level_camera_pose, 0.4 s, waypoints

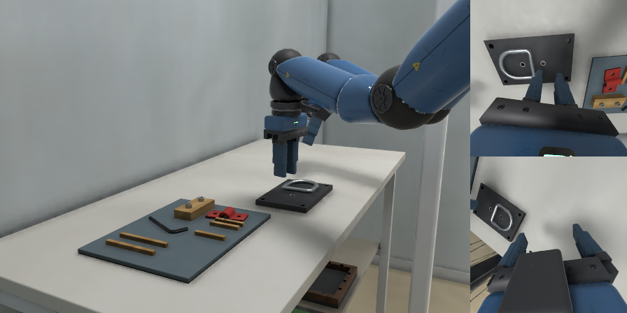R 178 226 1189, -36 89 -29, -25 20 95, 94. L 110 245 947, 0 100 0, -68 0 -73, 26. Camera 1159, 0 22 98, 100 0 0
R544556547464589471475520595094 L527561487500600500432500427026

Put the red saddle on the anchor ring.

L520561480500600500415501448036
